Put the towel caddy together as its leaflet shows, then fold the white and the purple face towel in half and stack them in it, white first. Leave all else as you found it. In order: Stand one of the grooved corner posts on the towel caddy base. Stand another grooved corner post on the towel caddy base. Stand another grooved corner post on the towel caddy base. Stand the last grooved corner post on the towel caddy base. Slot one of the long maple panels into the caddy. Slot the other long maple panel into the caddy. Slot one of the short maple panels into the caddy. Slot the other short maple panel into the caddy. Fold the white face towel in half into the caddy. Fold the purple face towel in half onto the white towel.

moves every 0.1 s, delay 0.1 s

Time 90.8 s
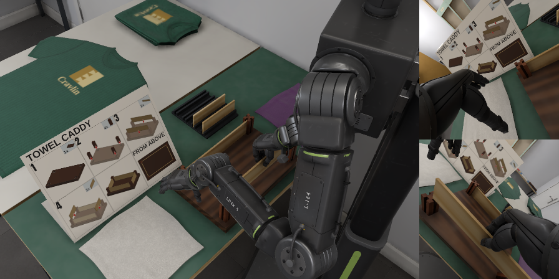C548 R539739444504600497419505558002t513531605i518546606m503545605r490542603l476541592e629695457 L482740416500600500589500454080t513511603i517412605m504410605r489410602l477412586e548691346

Rt501507498i499495498r500499499
hold
hold
hold
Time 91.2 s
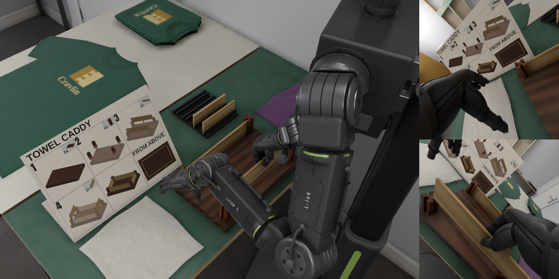C548 R539740444504600497419505558002t513530605i518546606m503545605r490542602l476541592e628695457 L482740416500600500589500454080t513511603i517412605m504410605r489410602l477412586e548691346

Rr499500500
hold
hold
hold
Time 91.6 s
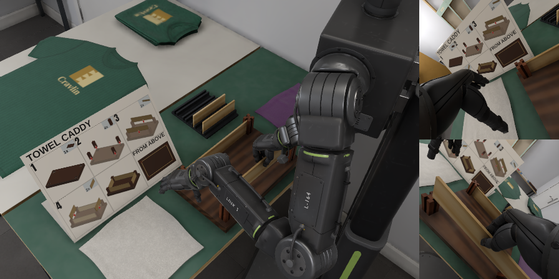C548 R539740444504600497419505558002t513530605i518546606m503545605r489543602l476541592e628695457 L482740416500600500589500454080t513511603i517412605m504410605r489410602l477412586e548691346

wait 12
Rt499507498m501498499r501499500
hold
hold
hold
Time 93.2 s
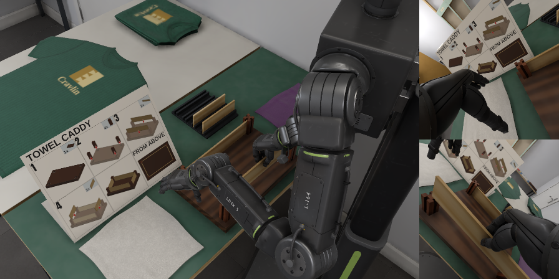C548 R539740444504600497419505558002t513530605i518546606m504545605r489543603l476541592e628695457 L482740416500600500589500454080t513511603i517412605m504410605r489410602l477412586e548691346

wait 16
Rt501507498
hold
hold
R499499502502499502500
R499499502503498503500
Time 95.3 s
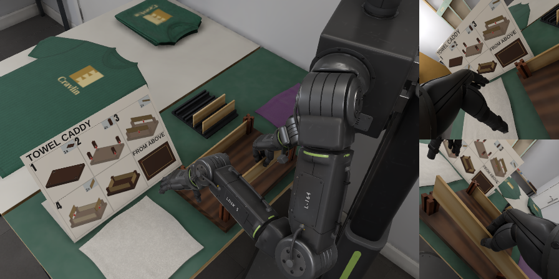C548 R539740444504600497419505558002t513530605i518546606m504545605r489543603l476541592e628695457 L482740416500600500589500454080t513511603i517412605m504410605r489410602l477412586e548691346

R499501502503498503500
R500502501
R499503502
R499503502
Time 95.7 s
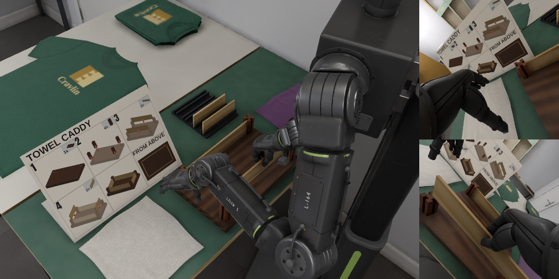C548 R539740444501600500418501557002t513530605i518546606m504545605r489542603l476541592e629695459 L482740416500600500589500454080t513511603i517412605m504410605r489410602l477412586e548691346

R501503501
R504502499
R505502500
R503503503
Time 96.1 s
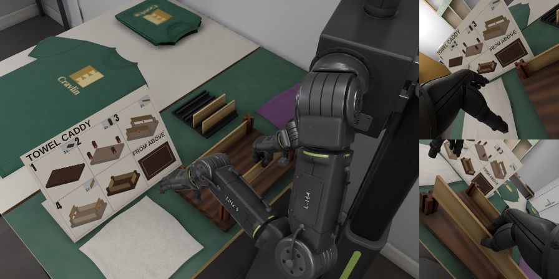C548 R539741444501600500418501557002t513530605i518546606m504545605r489543603l476541592e629695459 L482740416500600500589500454080t513511603i517412605m504410605r489410602l477412586e548691346

R501504505
R499504504
R501503501
R503502498
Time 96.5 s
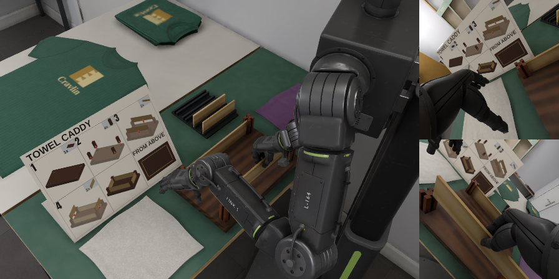C548 R539743445501600500418501557002t513530605i518546606m504545605r489542603l476541592e629695460 L482740416500600500589500454080t513511603i517412605m504410605r489410602l477412586e548691346

R502504498501500499500
R499507499
R498506501
hold
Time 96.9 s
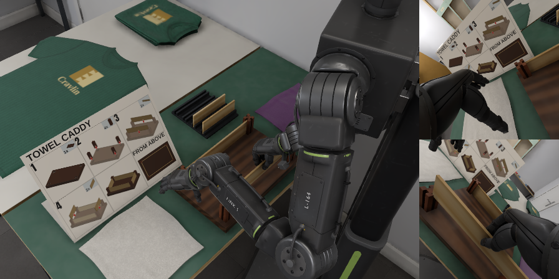C548 R539744444502600501418501557002t513530605i518546606m504545605r489542603l476541592e629696459 L482740416500600500589500454080t513511603i517412605m504410605r489410602l477412586e548691346

hold
hold
hold
hold
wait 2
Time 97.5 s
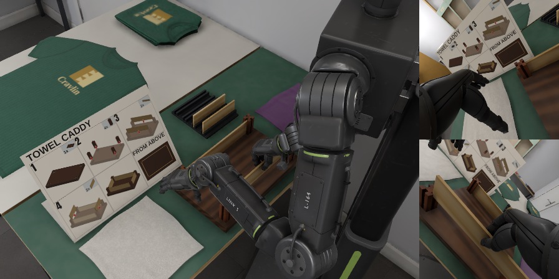C548 R539745444502600501418501557002t513530605i518546606m504545605r489542603l476541592e628696459 L482740416500600500589500454080t513511603i517412605m504410605r489410602l477412586e548691346

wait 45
Rt500507498i500496499r500498499
hold
hold
hold
hold
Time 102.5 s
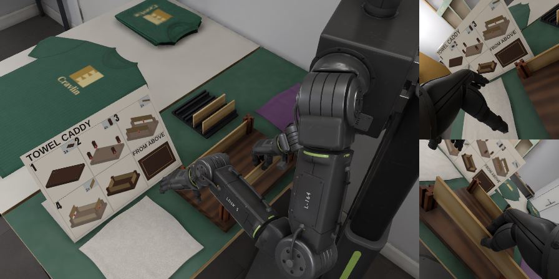C548 R539745444502600501418501557003t513530605i518546606m504545605r489542602l476541592e628696459 L482740416500600500589500454080t513511603i517412605m504410605r489410602l477412586e548691346

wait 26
R501509500
R501518500
R501526501
R500528501500500500500
R500526501
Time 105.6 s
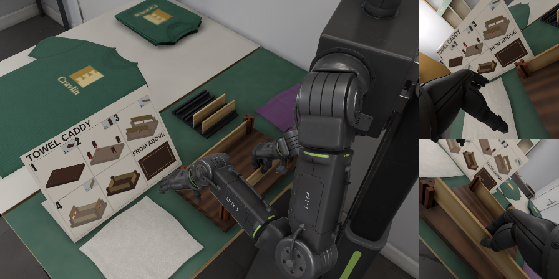C548 R539750444502600501418501557003t513530605i518546606m504545605r489542602l476541592e627696460 L482740416500600500589500454080t513511603i517412605m504410605r489410602l477412586e548691346

R500522501t500506498i499497498m500499499r500499500
R501514500500500499500t500502500i500499500m500499500r500499500
Rt500499500i500501500m500501500r500501500l500501500
Rt500499500i500501500m500502500l500502500
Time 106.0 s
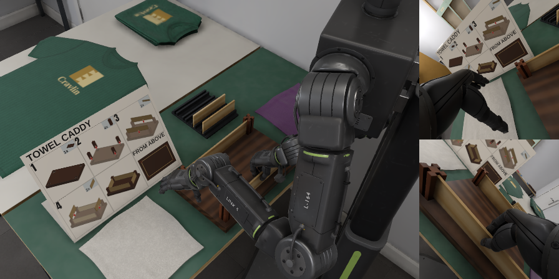C548 R539758444503600502418501557003t513530605i518547606m504545605r489542603l476541592e625697460 L482740416500600500589500454080t513511603i517412605m504410605r489410602l477412586e548691346

Rt500498500i500502500m500503500r500503500l500503500
Rt500498500i500503500m500503500r500503500l500503500
Rt500495500i500507500m500506500r500508500l500505500
Rt500497499i500506499m500506500r500509500l500510500
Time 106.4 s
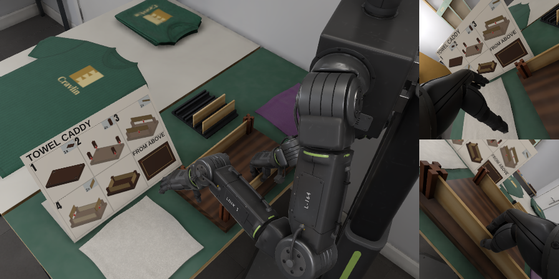C548 R539759444503600502418502557008t513528605i518549606m504547605r489545602l476543592e625697460 L482740416500600500589500454080t513511603i517412605m504410605r489410602l477412586e548691346

Ri500504499
Ri500501499l500507500
R501499501l501504500 L500499499
R501491501i500499500e501501502 L496499493
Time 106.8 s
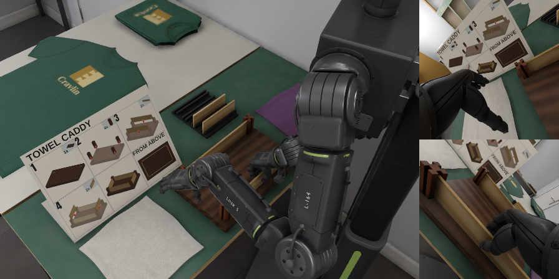C548 R539759444503600501418502557016t513525604i518554605m504553605r489553602l476553592e625697460 L482740416500600500589500454080t513511603i517412605m504410605r489410602l477412586e548691346

R500482502t500497500i500503500m500503500r500504500l500505500 L492499484
R497469508t500495500i500505500m500505500r500506500l500506500 L486500472
R494463517 L483500465
R488471533500501500500 L483499466
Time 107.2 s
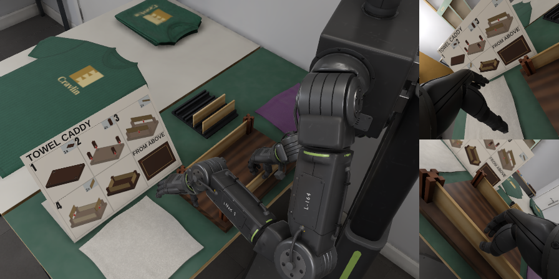C548 R539753445503600501418502557020t513523604i518556605m504556605r489556603l477558592e626697461 L479740411500600500589500454080t513511603i517412605m504410605r489410602l477412586e547689342

R482484548499502500500 L486499474
R478494558 L492499485500500500500
R476498561499502500500e482510531
R476499561
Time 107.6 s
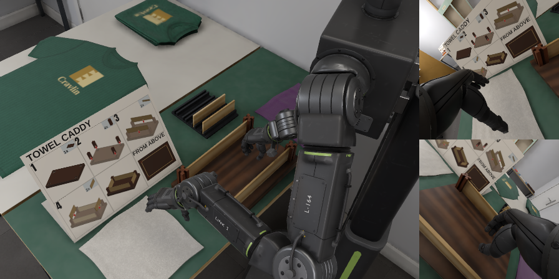C548 R533746459503600500419503558025t513520604i518559605m504558605r489559603l477561592e624699466 L474739401500600500589500454080t513511603i517412605m504410605r489410602l477412586e544683336

R476499561499502500500
R476499560499502500500
R477499560499502500500
R477500560
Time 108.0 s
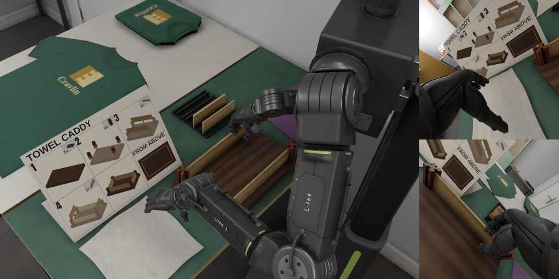C548 R524746480504600499420504560026t513520604i518559605m504558605r489559603l477561592e617702477 L474739401500600500589500454080t513511603i517412605m504410605r489410602l477412586e544682335

R477499560499502501500e477501538
R477499560e476499542
R477500559499502500500e476497540
R480508554499502500500e477496532
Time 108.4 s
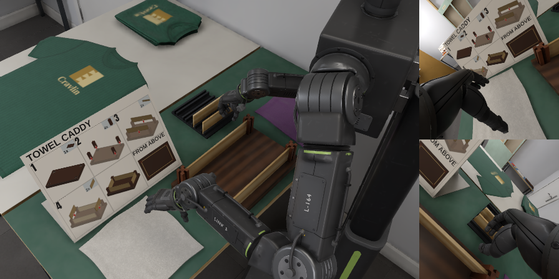C548 R516746501504600497421505561026t513520604i518559605m504558605r489559603l477561592e609703490 L474740401500600500589500454080t513511603i517412605m504410605r489410602l477412586e544682335

R483515546
R490520530
R496519515
R500513504
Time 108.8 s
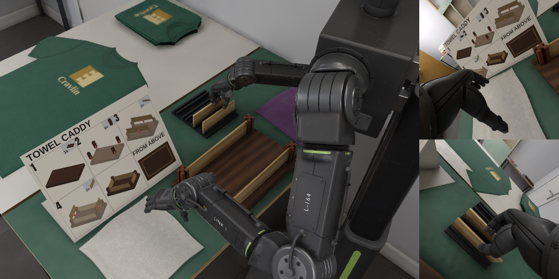C548 R509750518504600496422506562026t513520604i518559605m504558605r489559603l477561592e601701499 L474740401500600500589500454080t513511603i517412605m504410605r489410602l477412586e544682335

R501506500
hold
hold
hold
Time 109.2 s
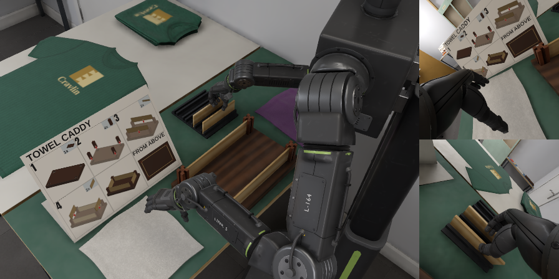C548 R509754519504600496422505562026t513520604i518559605m504558605r489559603l477561592e601701499 L474740401500600500589500454080t513511603i517412605m504410605r489410602l477412586e544682335

hold
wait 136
R501507500
R501514500t500502500i499498500m500497500r500496500l500498500
R501519500t500504500i499496500m500495500r500494500l500495500
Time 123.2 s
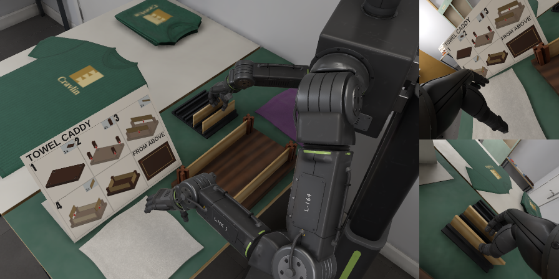C548 R509754519504600496422505562026t513520604i518559605m504558605r489559603l477561592e601701499 L474740401500600500589500454080t513511603i517412605m504410605r489410602l477412586e544682335

R501520500t500504500i500496500
R501519500t500504500i500496500
R501517500i500499500
R502511500t499500500i500499500
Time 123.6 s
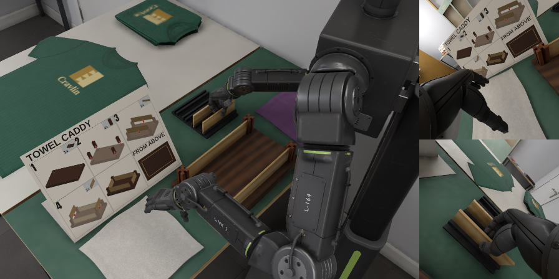C548 R509761519504600496422505562017t513524604i518555605m504554605r489554603l477556592e599701498 L474740401500600500589500454080t513511603i517412605m504410605r489410602l477412586e544682335

Rt500501500m500499500
Rt500504499i500498499m500498499
Rt500503500i500496500m500497500r500497500l500497500
Rt500504500m499495500r500494500l500495500
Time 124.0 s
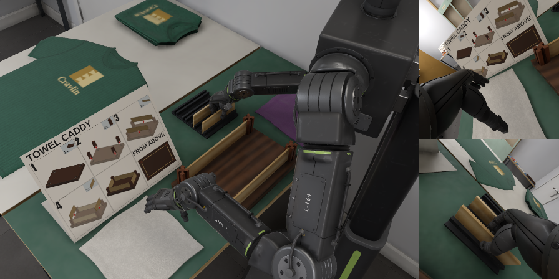C548 R509764519504600496422505562014t513526604i518553605m504553605r489553603l477556592e599702498 L474740401500600500589500454080t513511603i517412605m504410605r489410602l477412586e544682335

Rr500494500l500495500
Rt500503500i500496500m500495500r501494500l500494500
Rt500503500i500496500m500495500r501494499l500494500
Rt500503500i500496500m500495500l500494500
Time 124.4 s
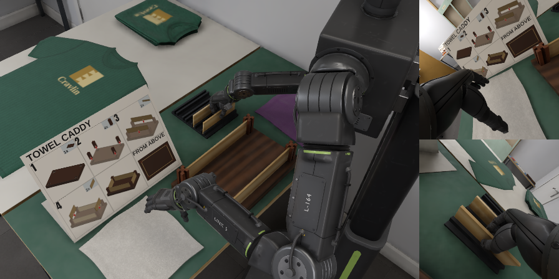C548 R509764519504600496422505562006t513530604i518550605m503548605r489547603l477550592e599702498 L474740401500600500589500454080t513511603i517412605m504410605r489410602l477412586e544682335

Rt500499500i500495500m500499500
Rt500502499i500499500m500499499r500497500l500496500
Rt500506498i500499499m500498499
Rt500508498
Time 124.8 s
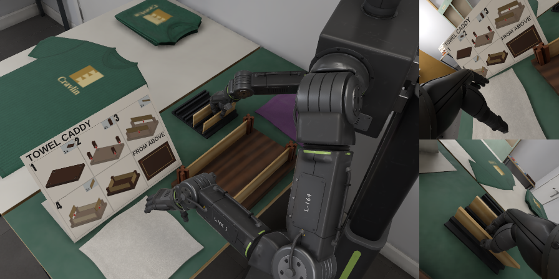C548 R509764519504600496422505562004t513529605i518546606m503545606r490543602l476544592e599702498 L474740401500600500589500454080t513511603i517412605m504410605r489410602l477412586e544682335

R501498500i500499499r500499500
R501491500
R501481500t500506499m501497499r500498499
R500466501
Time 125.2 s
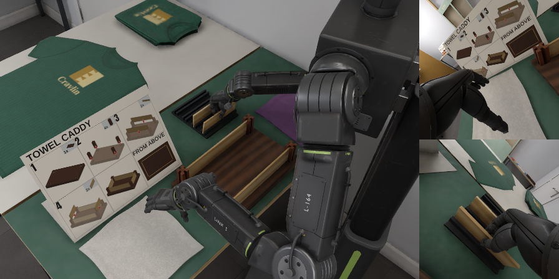C548 R509763519504600496422505562003t513530604i518547605m503545606r490543603l476542592e599702498 L474740401500600500589500454080t513511603i517412605m504410605r489410602l477412586e544682335

R501453501500499500500r500497498
R501447500500494500500
R501449498500487500500t500505498i500497499r500499500
R500459490500482500500
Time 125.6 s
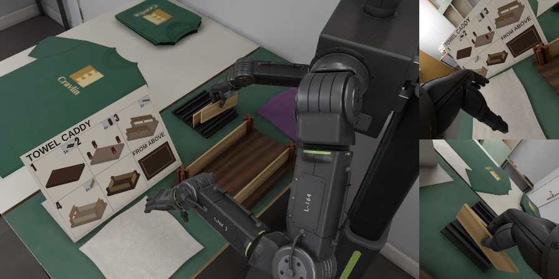C548 R509749519504600497421505561003t513531605i518548605m504545606r489541602l476542592e601701500 L474740401500600500589500454080t513511603i517412605m504410605r489410602l477412586e544682335

R498470480500478500500
R497482468500477500500e500495513
R495491458499477500500e497497507
R495498452499477500500
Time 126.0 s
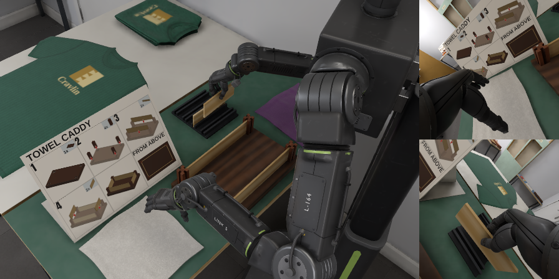C548 R508737513504600498409504540003t513531604i518548605m504544606r489541602l476542592e603699506 L474739401500600500589500454080t513511603i517412605m504410605r489410602l477412586e544682335

R495500450499477500500
R495500450500477500500
R494500451500477500500
R494500451499477500500
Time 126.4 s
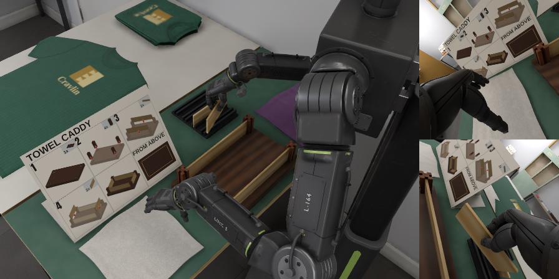C548 R506737496505600499401505514003t513531604i518548605m504544606r489541602l476542592e601699506 L474740401500600500589500454080t513511603i517412605m504410605r489410602l477412586e544682335

R494500451499477500500
R495500450499478500500
R495500450499478500500
R495500451499477500500
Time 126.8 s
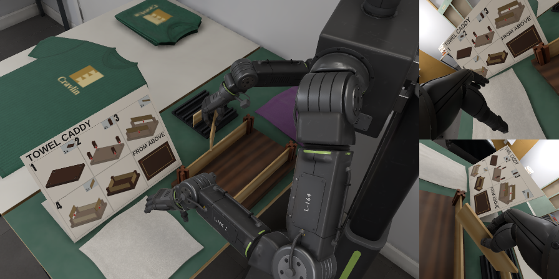C548 R503737479505600501401505486003t513531604i518548605m504544606r489541602l476542592e595699504 L474740401500600500589500454080t513511603i517412605m504410605r489410602l477412586e544682335

R495500451499477500500
R495499451500477500500e474497494
R494499451500478501500e470494499
R495499451499478501500e468492498
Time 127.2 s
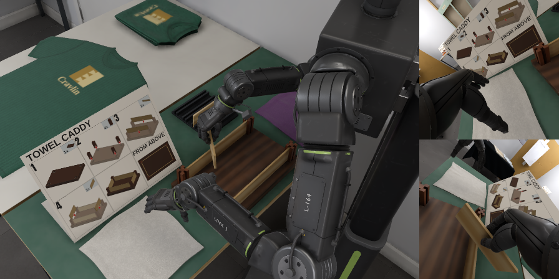C548 R501737462505600502409505460003t513531604i518548605m504544606r489541602l476542592e588699501 L474740401500600500589500454080t513511603i517412605m504410605r489410602l477412586e544682335

R495500452499478500500e469493492
R495500452499477500500
R495499452499477500500
R496499457499480500500
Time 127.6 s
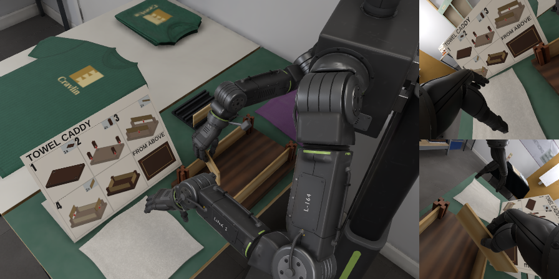C548 R499738445504600503423505437003t513531604i518548605m504544606r489541602l476542592e577697499 L474740401500600500589500454080t513511603i517412605m504411605r489410602l477412586e544682335

R497499465500484500500
R498501478500490500500
R500503490
R501505498
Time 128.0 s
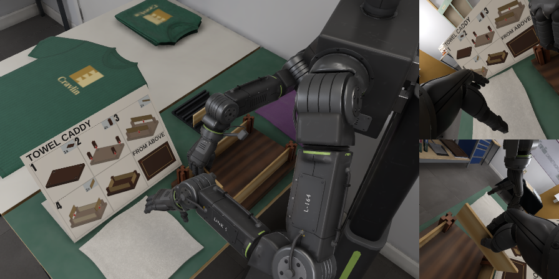C548 R497738431504600504438506422003t513531604i518548605m504544606r489541602l476542592e568695493 L474740401500600500589500454080t513511603i517412605m504410605r489410602l477412586e544682335

R502504501
R501503501
R501502500
hold
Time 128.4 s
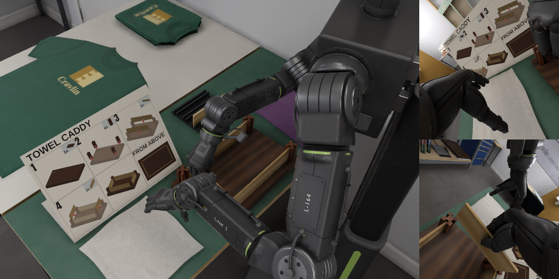C548 R497739431504600504439505421003t513531604i518548605m504544606r489541602l476542592e568695492 L474740401500600500589500454080t513511603i517412605m504410605r489410602l477412586e544682335

hold
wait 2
Rt498505498m500497498
R502499501
hold
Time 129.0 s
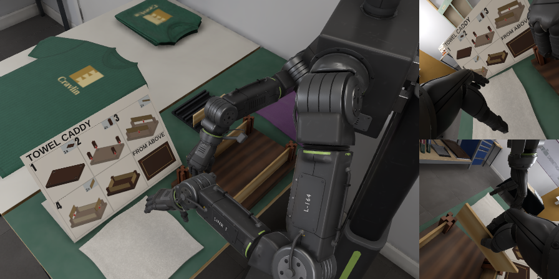C548 R497740431504600504438505421003t513531604i518547605m504544605r489541602l476542592e568695492 L474740401500600500589500454080t513511603i517412605m504410605r489410602l477412586e544682335

R502499501
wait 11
Rt500505499m500498499r501499499
hold
hold
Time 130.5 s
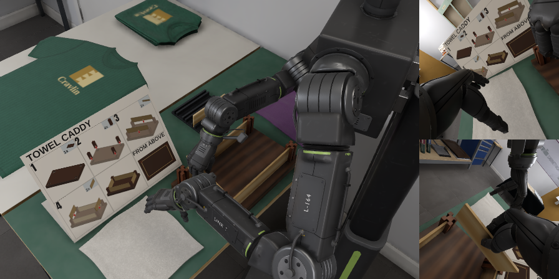C548 R497740431504600504438505421003t513530604i518547605m504544605r489541602l476542592e568695492 L474740401500600500589500454080t513511603i517412605m504410605r489410602l477412586e544682335

Rr500501500
hold
hold
hold
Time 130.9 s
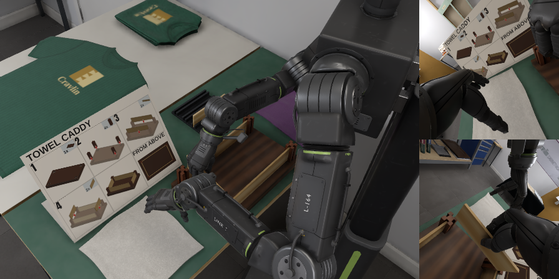C548 R497740431504600504438505421003t513530604i518547605m503544605r490542602l476542592e568695492 L474740401500600500589500454080t513511603i517412605m504410605r489410602l477412586e544682335

hold
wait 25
R500499500498493500500
R499499500496487499500
R499499500496488499500
